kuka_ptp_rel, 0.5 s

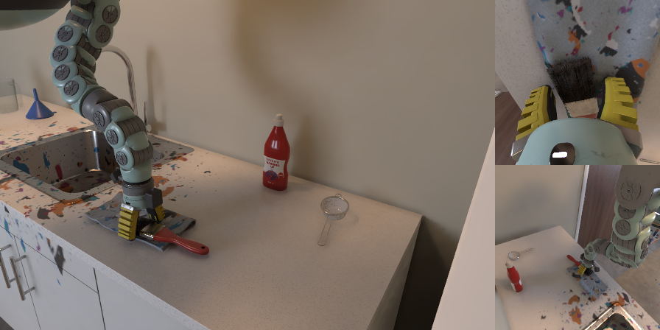R joints 85 -5 19 22 38 -24 -1, 151 -175 23, 0 0 -100, 100 7 0, 65. Torso joints 917. Camera -323 -785 520, 76 51 -41, 57 -82 2

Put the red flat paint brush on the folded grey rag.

PTP_REL {A1 -1.62, A2 0.86, A3 -0.15, A4 -0.62, A5 0.11, A6 -0.21, A7 -1.78}
GRIP(63.8)
